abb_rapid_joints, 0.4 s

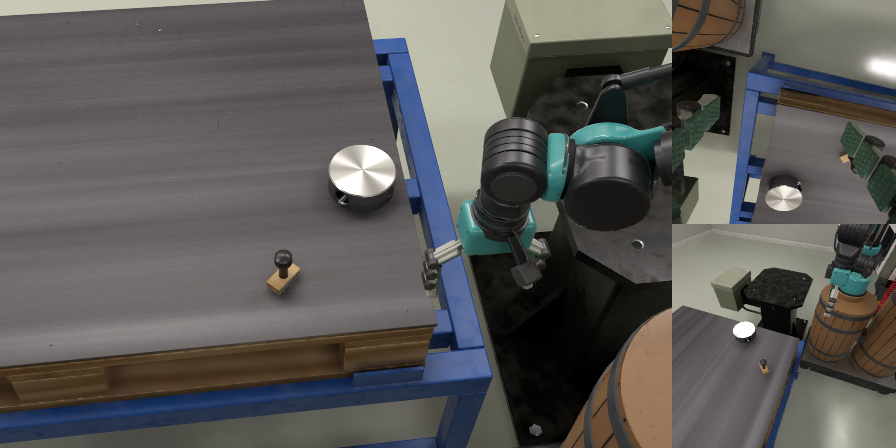R joints -73 3 123 0 90 73, 342 394 402, 0 0 -100, 0 100 0, 116. Camera -293 711 1439, 59 -11 -80, -13 -99 4
MoveAbsJ [-73.1,2.6,122.6,0.0,89.9,73.1], vmax, fine, tool0;
g_MoveTo 116.0;

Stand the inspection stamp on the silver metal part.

MoveAbsJ [-72.2,5.3,123.4,0.0,90.0,72.2], vmax, fine, tool0;
